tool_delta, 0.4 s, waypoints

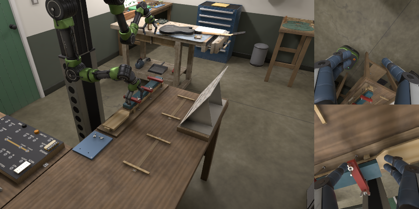R -126 805 1196, -1 100 0, -69 -1 -72, 83, tips 0 -52 145, 12 48 146, -12 48 147. L -56 640 2074, 0 100 0, 100 0 2, 71, tips 0 45 145, 12 -43 146, -12 -44 146. Base. Camera 1787, 1 57 82, 100 -2 0

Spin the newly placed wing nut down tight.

R504512501500500501484t500506500i500500500m500500500 L500500500t500501499i500500500m500500500 B500500500
